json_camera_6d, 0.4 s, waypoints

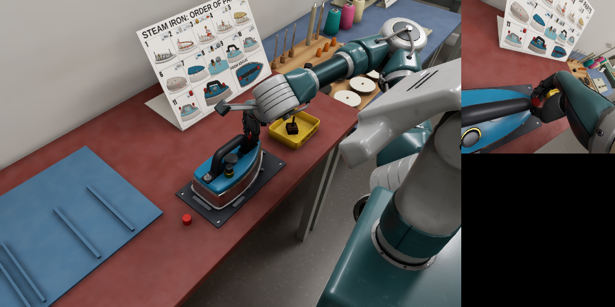R 54 -44 873, 0 69 72, -16 -71 68, 13, tips 14 29 124, 25 56 126, 7 57 125, -10 42 57, -22 41 51. Base. Camera 707, 0 -69 -72
{"arm": {"position": [0.054, -0.044, 0.873], "rotation": [-0.988, 0.110, -0.111, -0.157, -0.715, 0.682], "gripper": 0.013, "thumb": [0.014, 0.029, 0.124], "index": [0.025, 0.056, 0.126], "middle": [0.007, 0.057, 0.125], "ring": [-0.010, 0.042, 0.057], "little": [-0.022, 0.041, 0.051]}, "base": [0.000, 0.000, 0.000]}

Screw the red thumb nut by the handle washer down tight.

{"arm": {"position": [0.054, -0.044, 0.872], "rotation": [-1.000, -0.005, 0.009, 0.010, -0.722, 0.692], "gripper": 0.000, "thumb": [0.018, 0.045, 0.120], "index": [0.022, 0.047, 0.122], "middle": [0.006, 0.050, 0.122], "ring": [-0.010, 0.043, 0.056], "little": [-0.021, 0.041, 0.051]}, "base": [0.000, 0.000, 0.000]}
